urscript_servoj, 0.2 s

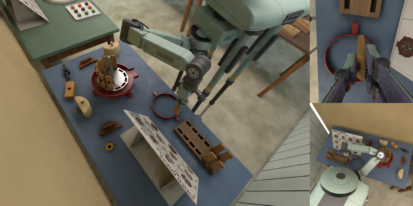R joints 26 104 -64 134 -63 98 5, 446 216 199, 0 1 -100, 96 29 1, 11. Torso joints 620. Base. Camera 804 453 840, -33 -39 -86, -87 47 12
servoj([0.4617, 1.8086, -1.1250, 2.3325, -1.0958, 1.7027, 0.0922])
rq_move(232)
set_torso([0.620])
set_base([0.000, 0.000, 0.0000])

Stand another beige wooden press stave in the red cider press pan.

servoj([0.6946, 1.7991, -1.0790, 2.3754, -1.0521, 1.7219, -0.1214])
rq_move(255)
set_torso([0.621])
